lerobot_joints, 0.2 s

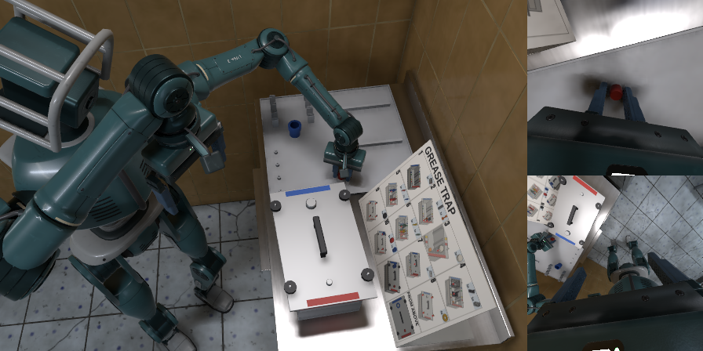R joints 133 3 -79 67 -52 115 -103, 351 29 562, 0 0 -100, 0 -100 0, 110. L joints 56 78 -84 86 84 -62 -66, 387 503 22, 0 0 -100, -97 -25 0, 29. Torso joints 493. Base. Camera 706 -197 1144, -38 42 -83, 80 59 -7
{"right_j1.pos": 132.7, "right_j2.pos": 3.4, "right_j3.pos": -79.1, "right_j4.pos": 67.3, "right_j5.pos": -52.1, "right_j6.pos": 115.1, "right_j7.pos": -103.0, "right_grip.pos": 100, "left_j1.pos": 56.3, "left_j2.pos": 77.6, "left_j3.pos": -84.5, "left_j4.pos": 86.2, "left_j5.pos": 84.2, "left_j6.pos": -62.3, "left_j7.pos": -65.6, "left_grip.pos": 26, "t1.pos": 492.9, "forward.pos": 0.0, "left.pos": 0.0, "turn_left.pos": 0.0}

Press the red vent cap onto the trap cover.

{"right_j1.pos": 132.7, "right_j2.pos": 3.4, "right_j3.pos": -79.1, "right_j4.pos": 67.3, "right_j5.pos": -52.1, "right_j6.pos": 115.1, "right_j7.pos": -103.0, "right_grip.pos": 100, "left_j1.pos": 56.2, "left_j2.pos": 77.5, "left_j3.pos": -84.4, "left_j4.pos": 86.1, "left_j5.pos": 84.2, "left_j6.pos": -62.3, "left_j7.pos": -65.6, "left_grip.pos": 0, "t1.pos": 492.9, "forward.pos": 0.1, "left.pos": 0.0, "turn_left.pos": 0.0}
